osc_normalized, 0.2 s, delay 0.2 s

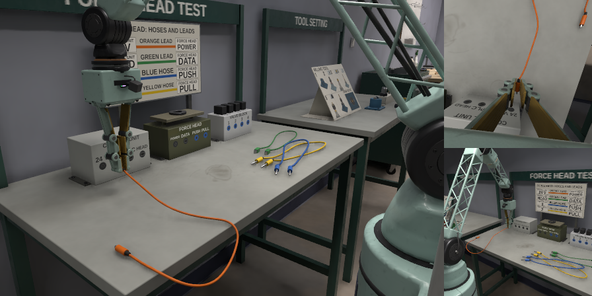R 723 198 934, -2 1 -100, -7 100 2, 11. Camera -18 689 1234, 60 -74 -29, -78 -63 0

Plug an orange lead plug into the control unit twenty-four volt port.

[0.073, 0.000, -0.007, 0.004, 0.009, -0.007, 1.00]
